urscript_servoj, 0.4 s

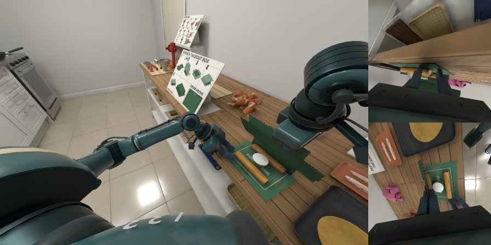R joints 116 34 -95 121 -86 101 35, 394 -138 169, 31 -25 -92, -70 60 -40, 2. L joints 42 30 -50 105 79 -61 148, 451 -19 18, 11 -80 -58, 99 13 1, 34. Torso joints 335. Base. Camera 105 35 414, 71 30 -64, 39 -92 0
servoj([2.0178, 0.5899, -1.6572, 2.1139, -1.4999, 1.7553, 0.6127]) # right
rq_move(249) # right
servoj([0.7416, 0.5190, -0.8642, 1.8250, 1.3776, -1.0606, 2.5864]) # left
rq_move(177) # left
set_torso([0.335])
set_base([0.000, 0.000, 0.0000])

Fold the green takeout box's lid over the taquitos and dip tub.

servoj([1.9467, 0.4462, -1.7586, 2.2393, -1.6484, 1.7488, 0.8689]) # right
rq_move(255) # right
servoj([0.7427, 0.5163, -0.8745, 1.8161, 1.3668, -1.0695, 2.5890]) # left
set_torso([0.334])
set_base([0.000, 0.000, -0.0003])
